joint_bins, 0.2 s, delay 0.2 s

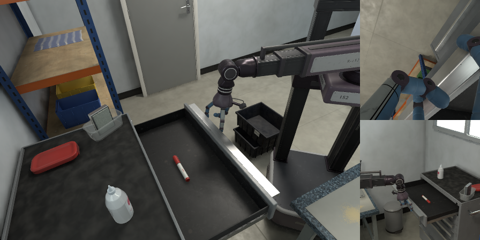R joints 65 68 68 3 -82 -20, 315 -547 65, 10 -10 -99, 70 -70 14, 89, tips 0 28 99, 58 29 147, -59 30 147. Torso joints 680. Camera 1067 -394 695, -71 -33 -62, -35 93 -10

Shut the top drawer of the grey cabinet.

124 147 147 127 128 132 184 128 129 129 128 131 127 128 130 127 128
